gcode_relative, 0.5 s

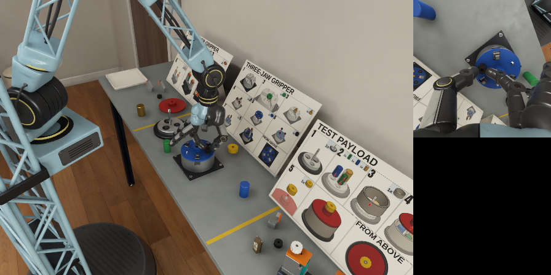R 426 -369 104, 0 -1 -100, -47 88 -1, 14, tips 0 -19 176, 30 124 157, 0 18 178, -30 125 157. Camera -240 -891 784, 62 49 -61, 63 -78 0

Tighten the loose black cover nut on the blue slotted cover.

G91 G1 X0.1 Y0.5 Z0.1 A0.1 B0.3 C-44.8 S0.0
M100 (thumb) 0.0 4.5 -1.0
M100 (index) 0.0 -10.2 8.6
M100 (middle) 0.0 -5.2 -1.6
M100 (ring) 0.0 -9.5 7.7
